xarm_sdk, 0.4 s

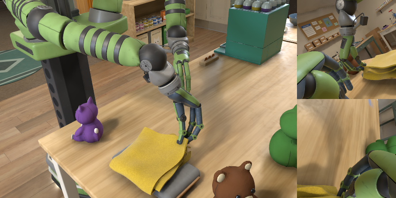R 895 -183 89, 27 -34 -90, 38 90 -22, 4, tips 14 27 146, 23 46 144, 6 46 144. L 750 -13 116, 43 -34 -84, -66 52 -55, 39, tips 15 -14 146, 23 -68 144, 6 -68 144. Camera 1297 -665 613, -64 56 -53, 69 72 -6
right.set_servo_cartesian([894.8, -182.9, 89.3, -166.3, 21.7, 162.0])
right.set_gripper_position(26)
right.move_thumb(14.2, 27.2, 146.3)
right.move_index(22.9, 45.9, 144.0)
right.move_middle(5.7, 45.7, 143.9)
left.set_servo_cartesian([749.9, -13.4, 116.3, -146.8, 0.2, -128.1])
left.set_gripper_position(278)
left.move_thumb(14.8, -14.0, 146.4)
left.move_index(23.2, -67.7, 144.0)
left.move_middle(6.4, -67.7, 143.9)

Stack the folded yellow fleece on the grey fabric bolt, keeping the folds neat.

right.set_servo_cartesian([894.0, -183.9, 93.7, -166.3, 21.6, 162.0])
right.set_gripper_position(0)
right.move_thumb(15.8, 42.4, 145.4)
right.move_index(21.1, 37.3, 139.2)
right.move_middle(6.0, 40.4, 141.1)
left.set_servo_cartesian([750.0, -13.3, 116.2, -146.8, 0.2, -128.1])
left.set_gripper_position(276)
left.move_thumb(14.7, -14.3, 146.5)
left.move_index(23.2, -67.6, 144.0)
left.move_middle(6.4, -68.2, 144.0)
